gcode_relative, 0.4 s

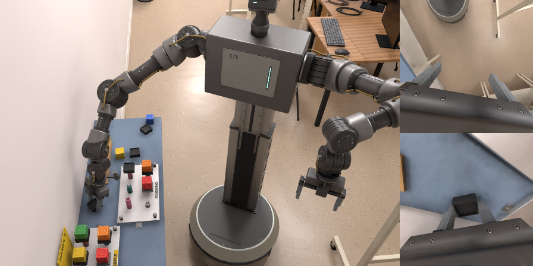R 568 -502 15, 27 -12 -96, 38 92 0, 48. L 465 351 371, 0 0 -100, 0 100 0, 110. Base. Camera 1271 253 1359, -67 -26 -70, -38 93 2

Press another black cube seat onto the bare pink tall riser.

T1 G91 G1 X0.1 Y0.7 Z8.8 A0.0 B0.0 C0.0 S37.5
